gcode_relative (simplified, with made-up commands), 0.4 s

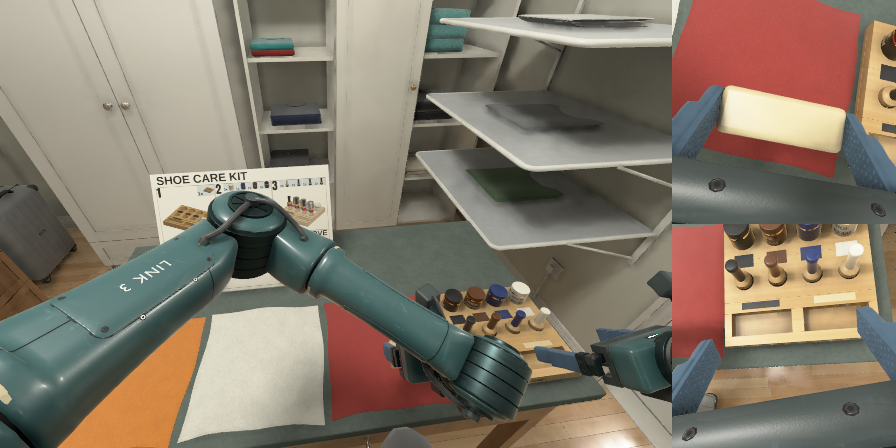R 422 -293 1015, 55 27 -79, 45 -89 0, 110. L 397 -63 968, 57 20 -80, 32 -95 0, 91. Base. Head 12 38. Camera 114 18 1435, 77 16 -62, 21 -98 0

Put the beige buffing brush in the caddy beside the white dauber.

T2 G91 G1 X0.0 Y0.0 Z0.0 A0.0 B0.0 C0.0 S85.3
M100 (base) 24.0 -68.3 -0.1
